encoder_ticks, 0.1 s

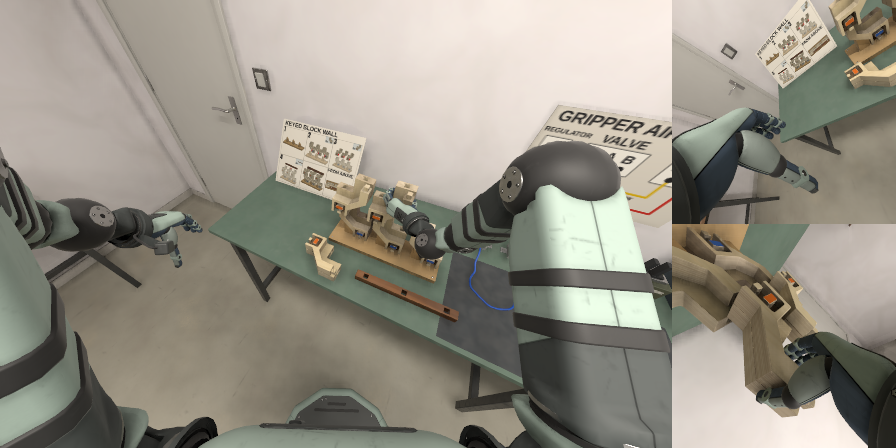R joints 125 2 -6 108 -41 59 -121, 640 -187 274, 91 -39 -16, 40 92 -1, 53, tips 13 6 105, 18 72 106, 4 72 106, -10 72 102. L joints 159 -10 -49 131 -44 -4 -22, 420 334 329, 0 0 -100, -100 0 0, 79, tips 13 7 104, 17 -85 105, 3 -85 106, -11 -86 102. Torso joints 795. Base. Camera 134 2 726, 66 2 -75, 2 -100 0
3474,2075,1980,3276,1579,2725,672,53,13,6,105,18,72,106,4,72,106,-10,72,102,3861,1937,1488,3543,1542,2003,1803,79,13,7,104,17,-85,105,3,-85,106,-11,-86,102,795,0,0,2048

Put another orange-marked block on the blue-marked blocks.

3469,2073,1977,3275,1572,2730,669,39,14,46,94,17,53,105,4,52,101,-9,66,102,3861,1937,1488,3543,1542,2003,1803,79,13,7,105,17,-85,105,3,-85,106,-11,-86,102,795,0,0,2048
